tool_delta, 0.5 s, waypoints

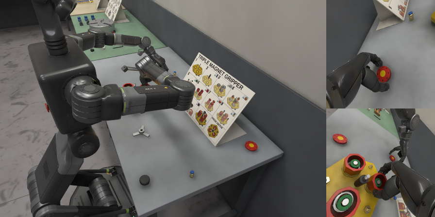R -105 688 1001, 0 100 0, -2 0 100, 53, tips 15 12 124, 24 79 125, 7 81 125, -10 43 56, -22 42 51. L -31 752 1261, 0 100 0, -93 0 37, 67, tips 15 -6 124, 24 -88 125, 6 -88 125, -10 -40 66, -21 -39 60. Base. Camera 1597, 0 65 76, 100 0 0

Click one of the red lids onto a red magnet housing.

R500500505500500500485t502521497i499489498m500490498r500500500l500500500 L500500506500500500499t500500500i500501500m500501500r500500499l500500500 B500500500
